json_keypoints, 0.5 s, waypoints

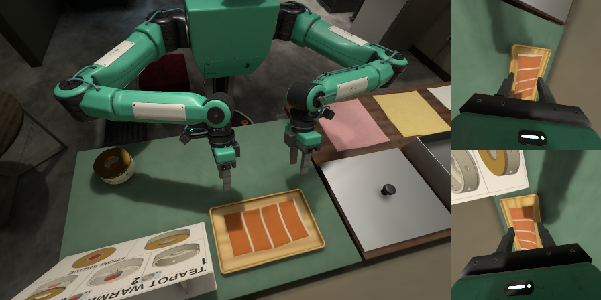R 652 -144 169, 50 -1 -87, -87 0 -50, 50. L 651 85 171, 51 1 -86, 86 1 51, 50. Base. Camera 877 -215 711, -51 15 -85, 22 97 4
{"right": {"points": [592.0, -143.2, 273.0, 682.5, -144.6, 186.7, 621.6, -144.3, 151.5]}, "left": {"points": [590.0, 84.5, 274.7, 680.9, 85.4, 189.0, 620.9, 84.9, 153.7]}, "base": [0.0, 0.0, 0.000]}

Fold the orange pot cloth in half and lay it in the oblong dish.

{"done": true}
